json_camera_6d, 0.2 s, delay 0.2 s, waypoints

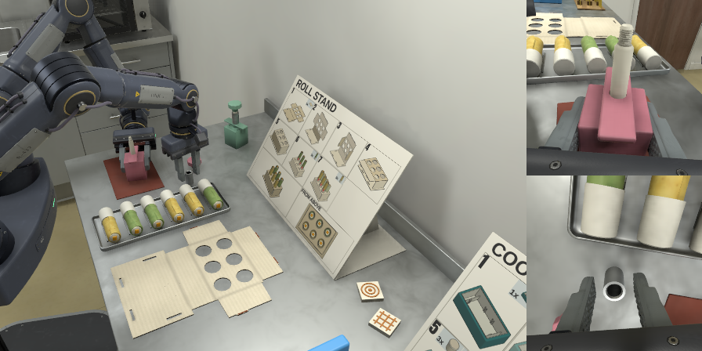R -196 -7 1215, 0 82 58, -74 39 -55, 36. L -340 -26 1226, 18 76 -62, -98 11 -15, 51. Base. Camera 1610, -1 -82 -58
{"right": {"position": [-0.196, -0.007, 1.215], "rotation": [0.669, 0.427, -0.609, -0.744, 0.386, -0.546], "gripper": 0.036}, "left": {"position": [-0.340, -0.026, 1.226], "rotation": [0.045, -0.639, -0.768, -0.983, 0.108, -0.147], "gripper": 0.051}, "base": [0.000, 0.000, 0.000]}

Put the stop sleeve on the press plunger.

{"right": {"position": [-0.194, -0.003, 1.219], "rotation": [0.669, 0.426, -0.609, -0.744, 0.389, -0.544], "gripper": 0.036}, "left": {"position": [-0.341, -0.026, 1.226], "rotation": [0.036, -0.643, -0.765, -0.983, 0.116, -0.144], "gripper": 0.041}, "base": [0.000, 0.000, 0.000]}
